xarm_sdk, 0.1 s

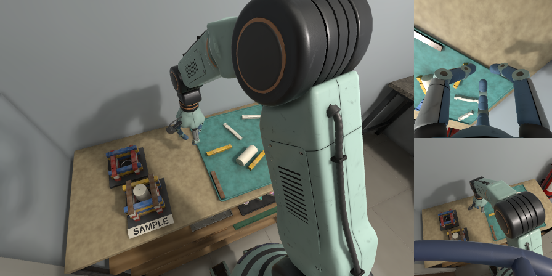R 473 71 997, -2 1 -100, 100 1 -2, 30, tips 0 -24 146, 20 12 146, -20 12 146. Base. Head -22 51. Camera 43 182 1533, 59 -23 -77, -37 -93 0
arm.set_servo_cartesian([472.6, 71.4, 996.6, -178.8, -0.7, 90.3])
arm.set_gripper_position(182)
arm.move_thumb(0.0, -23.5, 146.5)
arm.move_index(19.7, 11.6, 146.3)
arm.move_middle(-19.8, 11.8, 146.4)
base.move(0.0, 0.0, 0.0)
head.move(-21.7, 50.8)

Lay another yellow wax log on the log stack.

arm.set_servo_cartesian([457.9, 23.4, 989.3, -179.0, -0.1, 90.3])
arm.move_thumb(0.0, -23.6, 146.4)
arm.move_index(19.4, 11.7, 146.2)
arm.move_middle(-19.7, 11.9, 146.6)
base.move(-0.2, 0.1, 0.0)
head.move(-21.6, 50.7)
